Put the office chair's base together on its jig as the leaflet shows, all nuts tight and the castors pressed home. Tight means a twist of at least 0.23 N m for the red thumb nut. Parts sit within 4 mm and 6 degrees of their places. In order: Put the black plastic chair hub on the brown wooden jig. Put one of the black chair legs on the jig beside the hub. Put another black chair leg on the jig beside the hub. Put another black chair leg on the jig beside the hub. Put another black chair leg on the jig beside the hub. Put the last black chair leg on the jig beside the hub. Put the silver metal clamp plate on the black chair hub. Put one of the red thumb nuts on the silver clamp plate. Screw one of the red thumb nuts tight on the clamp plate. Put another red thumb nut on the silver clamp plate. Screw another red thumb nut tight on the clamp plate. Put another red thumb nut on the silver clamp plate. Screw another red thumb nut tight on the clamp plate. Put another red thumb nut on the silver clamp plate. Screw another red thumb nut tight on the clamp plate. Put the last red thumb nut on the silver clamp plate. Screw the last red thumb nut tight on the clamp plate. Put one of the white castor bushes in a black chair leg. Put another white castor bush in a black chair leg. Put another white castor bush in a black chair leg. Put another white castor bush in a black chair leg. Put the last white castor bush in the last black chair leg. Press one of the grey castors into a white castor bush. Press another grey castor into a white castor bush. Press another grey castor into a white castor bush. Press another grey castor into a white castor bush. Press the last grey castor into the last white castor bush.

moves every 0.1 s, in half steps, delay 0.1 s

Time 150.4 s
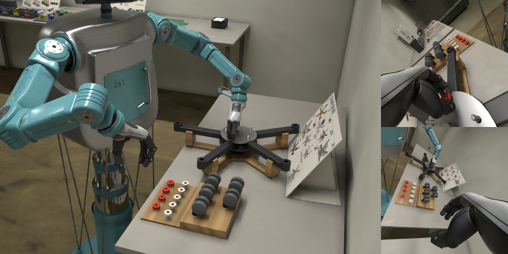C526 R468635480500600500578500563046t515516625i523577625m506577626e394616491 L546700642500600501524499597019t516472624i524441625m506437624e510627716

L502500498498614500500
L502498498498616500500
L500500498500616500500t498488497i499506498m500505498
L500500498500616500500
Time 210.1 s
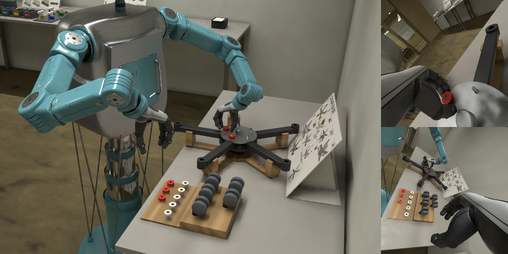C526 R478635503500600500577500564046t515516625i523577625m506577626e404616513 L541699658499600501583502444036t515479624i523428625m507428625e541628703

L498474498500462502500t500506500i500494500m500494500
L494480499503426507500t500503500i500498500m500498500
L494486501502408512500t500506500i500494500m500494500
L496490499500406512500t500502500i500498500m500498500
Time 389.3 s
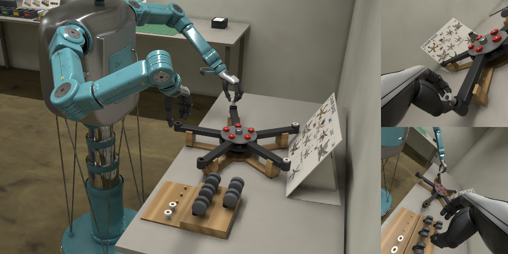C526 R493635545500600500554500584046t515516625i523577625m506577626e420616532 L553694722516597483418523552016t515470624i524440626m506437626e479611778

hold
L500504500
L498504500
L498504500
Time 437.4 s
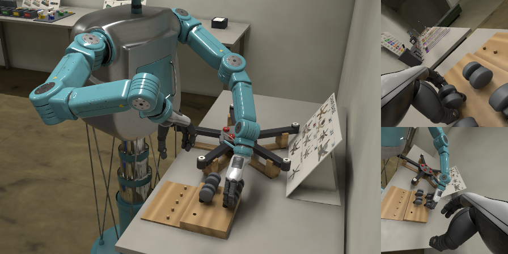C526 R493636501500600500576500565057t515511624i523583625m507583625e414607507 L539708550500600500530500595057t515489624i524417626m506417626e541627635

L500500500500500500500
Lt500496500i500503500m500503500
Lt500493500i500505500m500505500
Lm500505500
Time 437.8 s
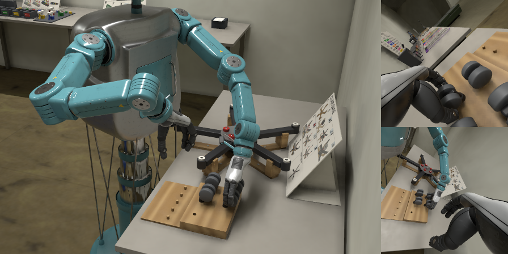C526 R493636501500600500576500565057t515511624i523583625m507583625e414607507 L539708550500600500530500595054t515487624i524419626m506418626e540627635

Li500505500m500505500
Lt500496500i500505500m500506500
Lt500501500i500505500
Lt500496499i500502499m500502499
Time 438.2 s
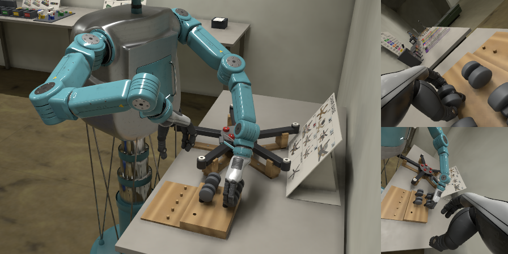C526 R493636501500600500576500565057t515511624i523583625m507583625e414607507 L539708550500600500530500595044t515483624i524424626m506424626e540627635

Lt501487498i499504499m500504498
Lt502478496i499507498m500507497
Lt502479496i499509499m500509498
Lt501479496i499511499m500510498
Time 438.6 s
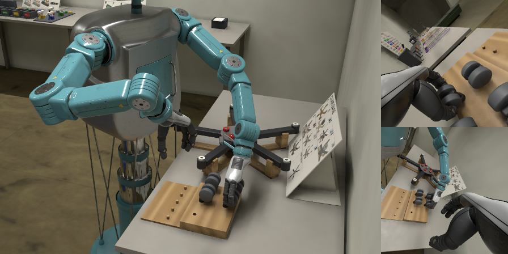C526 R493636501500600500576500565057t515511624i523583625m507583625e414607507 L539708550500600500530500595042t515481624i524424625m507424625e540628635

hold
Li499511498m499511497
hold
hold
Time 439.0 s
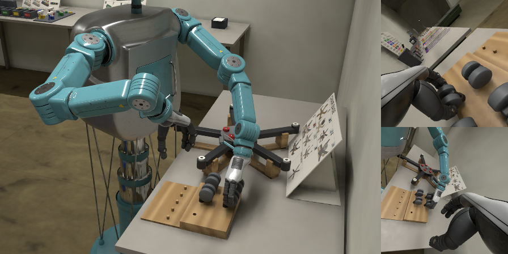C526 R493636501500600500576500565057t515511624i523583625m507583625e414607507 L539708550500600500530500595042t515481624i524425626m506425625e540627635

hold
hold
L500500502
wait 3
L500472500
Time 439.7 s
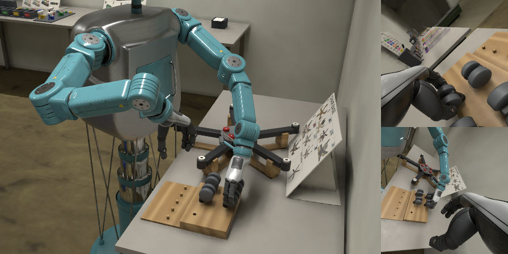C526 R493636501500600500576500565057t515511624i523583625m507583625e414607507 L539708550500600500530500595042t515481624i524425625m506425625e540627635

L499442504500504500500
L492418512500520500500
L485408525498542500500
L474414544498564500500
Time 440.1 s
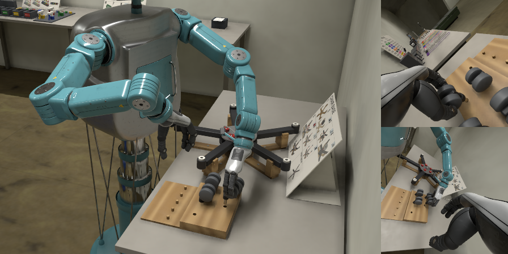C526 R493636501500600500576500565057t515511624i523583625m507583625e414607507 L538698551500600500536500593042t515481624i524425625m506425625e546621638

L465428562498580502500e526480530
L461446571498588502500e516488521
L459458573496592501500e510492512
L457472573496592501500e505494503
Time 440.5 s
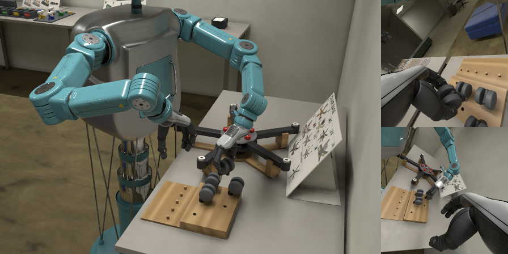C526 R493636501500600500576500565057t515511624i523583625m507583625e414607507 L532682563500600498578501562042t515481624i524425625m506425625e552616645

L455478572498590500500e499492496
L454484576498590498500e499494496
L452488580496590499500e502494498
L455496582498586498500e502496502
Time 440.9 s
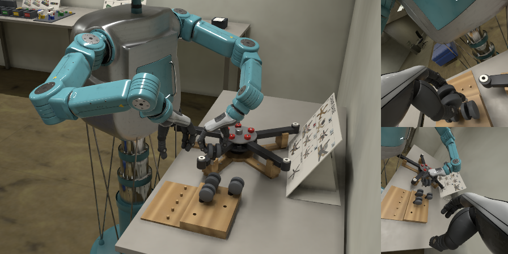C526 R493636501500600500576500565057t515511624i523583625m507583625e414607507 L523677578499600495600501502042t515481624i524425625m506425625e553614646

L456502580498580498500e502494502
L461516564498562498500
L472528544500542500500
L484524523500522500500
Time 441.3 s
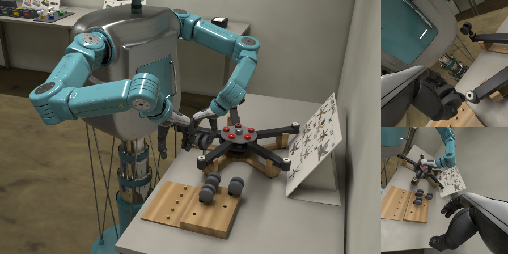C526 R493636501500600500576500565057t515511624i523583625m507583625e414607507 L514678594498600493586498449042t515481624i524425625m506425625e554613647

hold
hold
L500498500502500502500
hold
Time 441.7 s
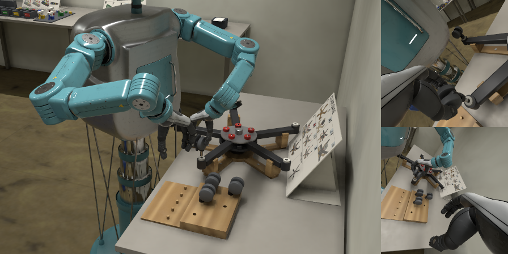C526 R493636501500600500576500565057t515511624i523583625m507583625e414607507 L512681597497600493581498441042t515481624i524425625m506425625e553615646

hold
hold
L500506498500500498500
L502510498
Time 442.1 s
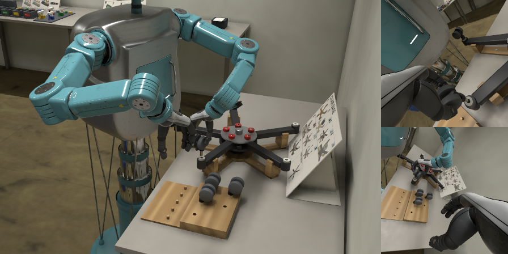C526 R493636501500600500576500565057t515511624i523583625m507583625e414607507 L512681597497600494581499441042t515481624i524425625m506425625e553615646

L502510500
hold
L500504502
L500504500
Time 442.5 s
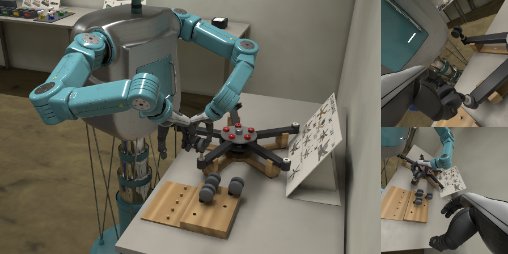C526 R493636501500600500576500565057t515511624i523583625m507583625e414607507 L512683597498600494581498441042t515481624i524425625m506425625e553616646

L500506500
L500508500
hold
L500502500
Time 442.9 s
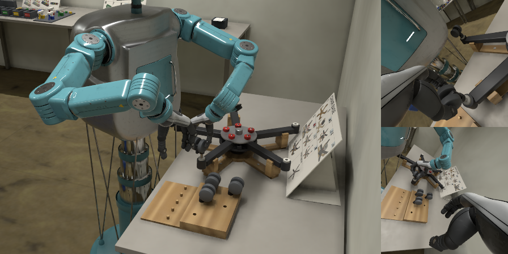C526 R493636501500600500576500565057t515511624i523583625m507583625e414607507 L512684597498600494581498441042t515481624i524425625m506425625e552617646

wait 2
L500508500
L500514500
L500518502
L500518502
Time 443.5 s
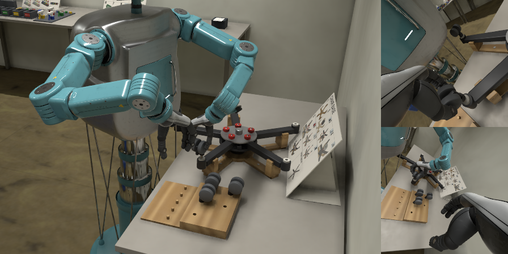C526 R493636501500600500576500565057t515511624i523583625m507583625e414607507 L512686597498600494581498441042t515481624i524425625m506425625e552618646

L500514500
L500510500
L500508500
L500510500
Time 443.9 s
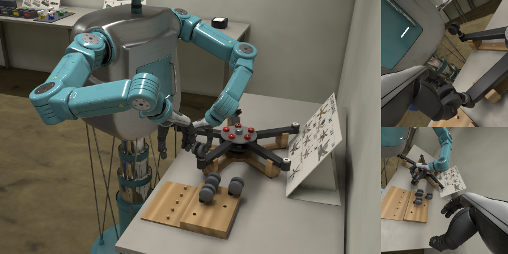C526 R493636501500600500576500565057t515511624i523583625m507583625e414607507 L512689597497600494581498441042t515481624i524425625m506425625e551619646

L502510502
hold
L500504502
L500500500
L500496500
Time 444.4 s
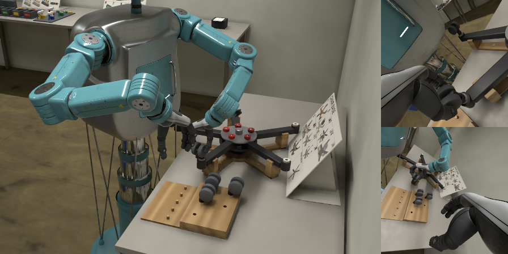C526 R493636501500600500576500565057t515511624i523583625m507583625e414607507 L512689597498600493581498441041t515482624i524425625m506425625e551620646

L500492502
hold
Lm500509498
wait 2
L500498500
L500500500t501484497i499508499m500507498
Lt500494500i500503500m500502500e501492494
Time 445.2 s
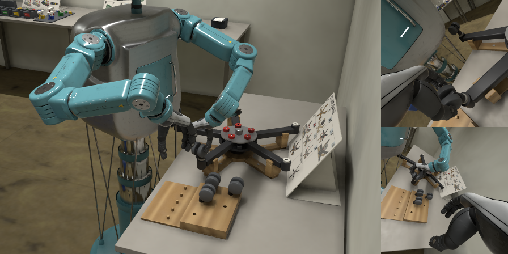C526 R493636500500600500576500565057t515511624i523583625m507583625e414607507 L512689597498600494581498441042t515482624i524425625m506425625e551620646

Lt500501500i500499500m500499500
Lt500501500i500499500m500499500
Lt500502500i500498500m500498500
Lt500502500i500498500m500498500
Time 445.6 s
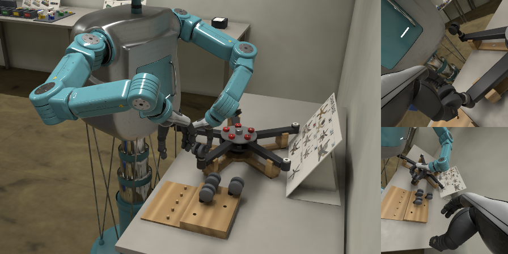C526 R493636501500600500576500565057t515511624i523583625m507583625e414607507 L512689597498600494581498441045t515484625i524424626m506423626e552619645

Lt500505500i500495500m500495500
Lt500505500i500495500m500495500
hold
hold
Lt501500500
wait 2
L500474500
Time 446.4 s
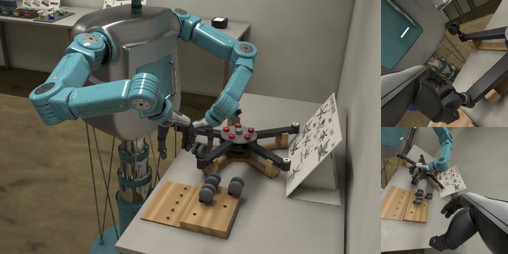C526 R493636501500600500576500565057t515511624i523583625m507583625e414607507 L512689597498600494581498441057t515489625i524418626m506417626e552619645

L501448496502498500500
L504436477502478500500
L506442456502456502500
L511458439503434504500e506480501
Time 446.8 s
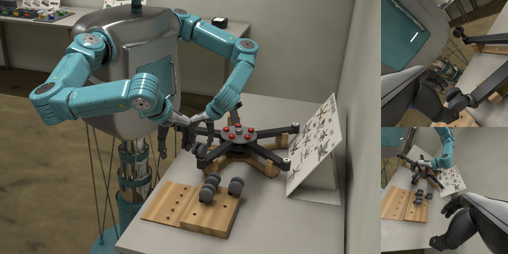C526 R493636501500600500576500565057t515511624i523583625m507583625e414607507 L512680595498600494584498446056t515489625i524418626m506417626e553615645

L511476429505422503500
L510490427505416503500
L509500429503416504500
L513508432502414502500e503500507
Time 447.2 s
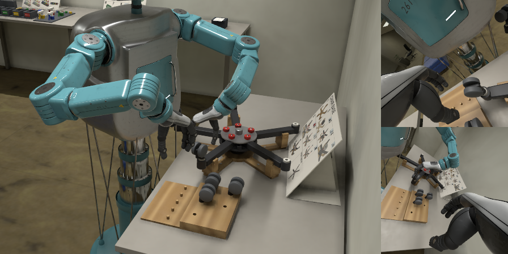C526 R493636501500600500576500565057t515511624i523583625m507583625e414607507 L514674581499600497600501496056t515489625i524418626m506417626e553612645

L513516432502414500500e503494504
L514526434502416500500e500492498
L511534439500416500500e498490490
L508542448500422500500e493490485
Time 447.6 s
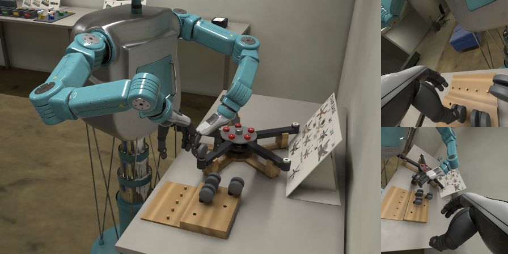C526 R493636501500600500576500565057t515511624i523583625m507583625e414607507 L517677567500600499584501555056t515489625i524418626m506417626e553612645

L504550456500428500500e487484474
L502556469500438498500e484486470
L501560482500452498500e484514479
L500546492500470500500e491528494
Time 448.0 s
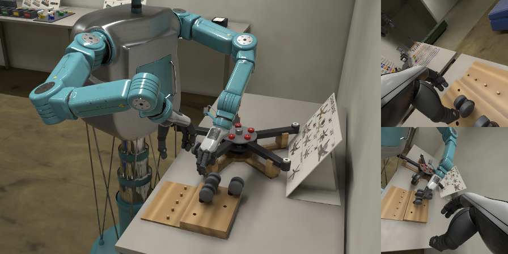C526 R493636501500600500576500565057t515511624i523583625m507583625e414607507 L519687557500600501544500590056t515489625i524418626m506417626e551609640

L500524498498486500500
hold
L500502500500500498500
hold
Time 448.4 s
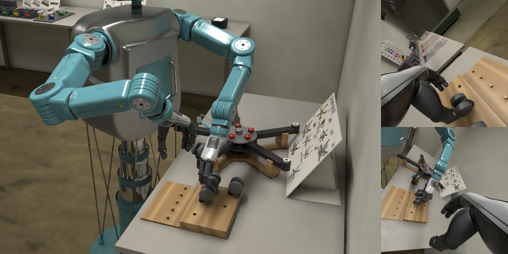C526 R493636501500600500576500565057t515511624i523583625m507583625e414607507 L519693556500600500531500595056t515489625i524418626m506417626e550613640

L500500500
hold
L500504500
L502524500
L504546501500498500500
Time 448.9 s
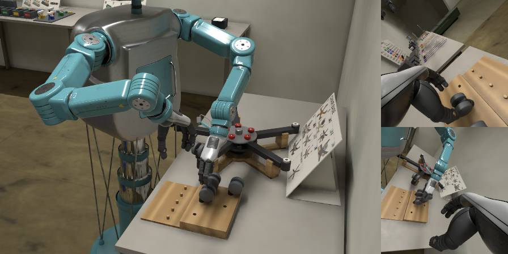C526 R493636501500600500576500565057t515511624i523583625m507583625e414607507 L519693556500600500531500595056t515489625i524418626m506417626e550613639

L504554501
L504552501
L502544500
L502536500
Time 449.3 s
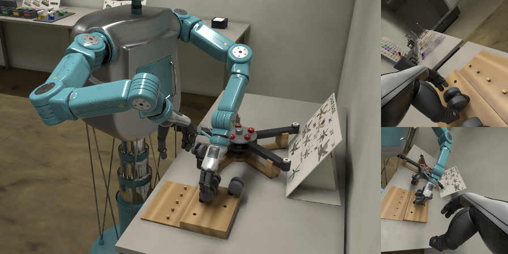C526 R493636501500600500576500565057t515511624i523583625m507583625e414607507 L519703556500600500531500595056t515489625i524418626m506417626e547620639

L502520500
L500506500
hold
Lt500497500i500503500m500504500
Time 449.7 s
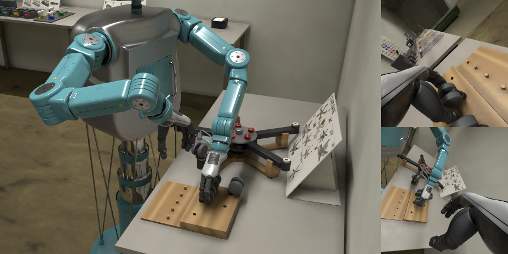C526 R493636501500600500576500565057t515511624i523583625m507583625e414607507 L520708556500600500531500595056t515489625i524418626m506417626e545623638

Lt500495500i500505500m500506500
Li500505500
Lt500496500i500505500m500506500
Lt500496500i500505500m500506500
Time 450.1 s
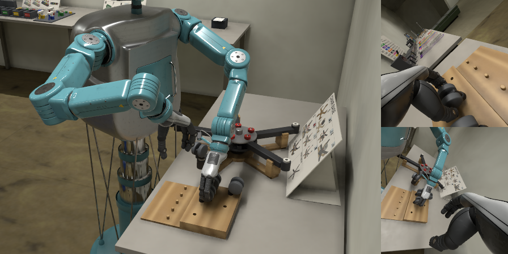C526 R493636501500600500576500565057t515511624i523583625m507583625e414607507 L520708556500600500531500595048t515485625i524422626m506422626e545623638

Lt500501500i500506500m500501500
Lt500496500i500502500m500502499
Lt500487498i499505499m500506498
Lt501478496i499508498m500509497
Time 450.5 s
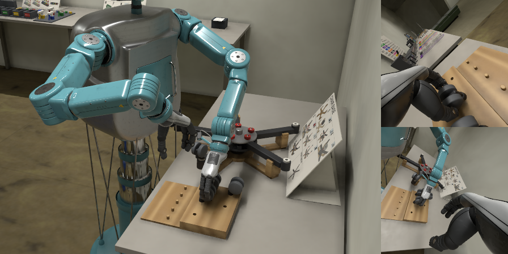C526 R493636501500600500576500565057t515511624i523583625m507583625e414607507 L520708556500600500531500595045t515485625i524426626m506425626e545623638

Lt501478495i499510498m500510497
Lt502478495i499512498m500512497
L500494500
L500470500
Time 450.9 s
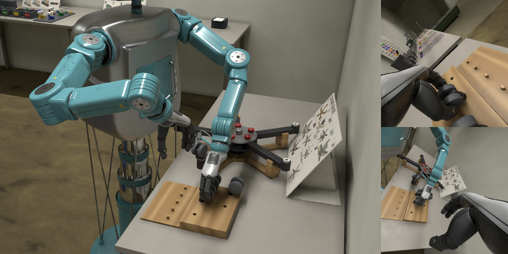C526 R493636501500600500576500565057t515511624i523583625m507583625e414607507 L520708556500600500531500595042t515482624i524426625m506426625e545623638

L502440502e521456504
L508418509500498500500e531438514
L517406523502496500500
L535406544502492500500
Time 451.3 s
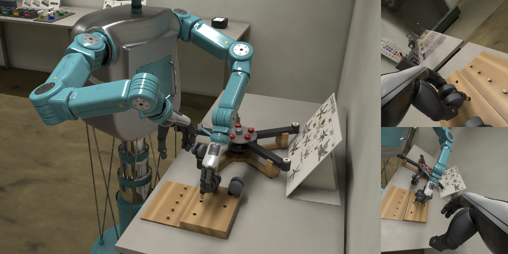C526 R493636501500600500576500565057t515511624i523583625m507583625e414607507 L520697557500600500530500595042t516483624i524426626m507426626e549615640

L552410561502490500500
L566424577502488500500e545438585
L573438586502488500500e539444596
L577450593504488499500e533454606
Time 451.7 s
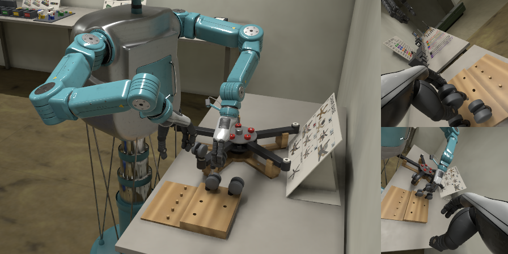C526 R493636501500600500576500565057t515511624i523583625m507583625e414607507 L530679569501600501523499597042t516483624i524426626m507426626e559602654

L577458595504486499500e522464606
L579466595504486497500e512468606
L581470594504486497500e504474603
L584474596502484500500e496480607
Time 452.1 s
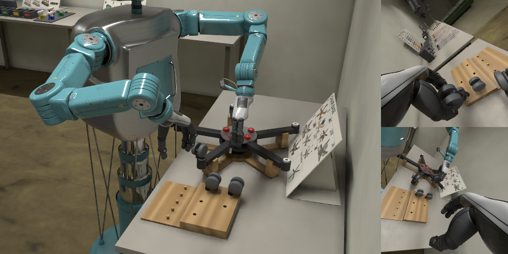C526 R493636500500600500576500565057t515511624i523583625m507583625e414607507 L547669588503600502514498599042t516483624i524426626m507426626e564594677

L586478598502484500500
L586482600504484497500
L584488600504484497500
L584494598504484497500
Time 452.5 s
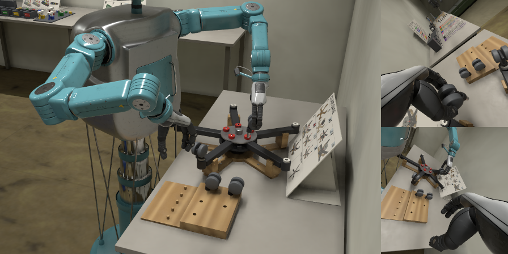C526 R493636501500600500576500565057t515511624i523583625m507583625e414607507 L565664609504600503502496600042t516483624i524426626m507426626e562591699

L584498598502486498500e473504570
L586500596502486498500
L589502593501484496500
L588506595504484497500
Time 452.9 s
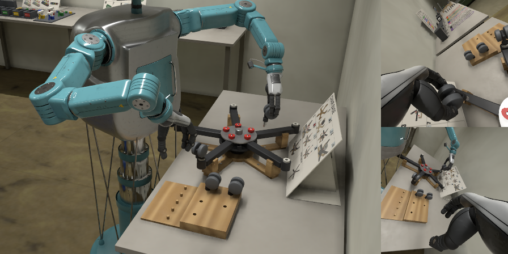C526 R493636501500600500576500565057t515511624i523583625m507583625e414607507 L583663630505600505491496600042t516483624i524426626m507426626e556593716

L586506600504486497500
L586508600502486498500
L586514598501486496500e487506519
L581520592501488496500e497504505
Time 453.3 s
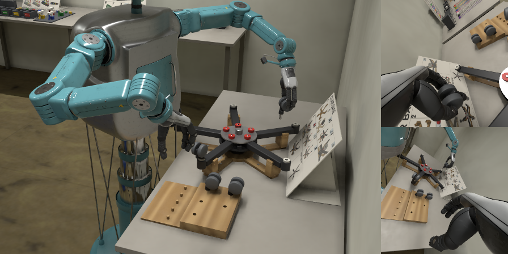C526 R493636501500600500576500565057t515511624i523583625m507583625e414607507 L601665650506600506481495598042t516483624i524426626m507426626e552596724

L578526587502490498500
L568536579502490498500
L555544565502492498500
L537550542502494498500
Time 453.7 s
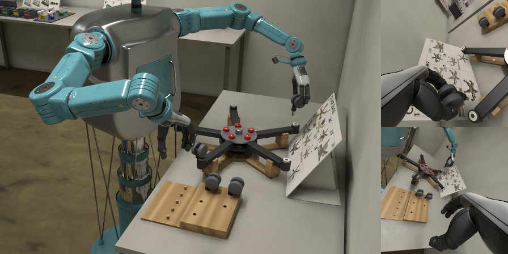C526 R493636501500600500576500565057t515511624i523583625m507583625e414606507 L618671669507600507472495596042t516483624i524426626m507426626e552598723

L522550520502496498500
L510532508
hold
L500500500
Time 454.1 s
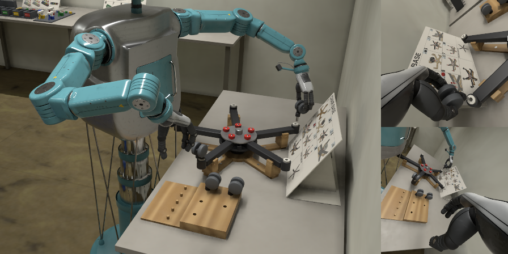C526 R493636501500600500576500565057t515511624i523583625m507583625e414607507 L623680675507599508470494595042t516483624i524426626m507426626e554603719

hold
hold
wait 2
L496508503498500500500
L494516503
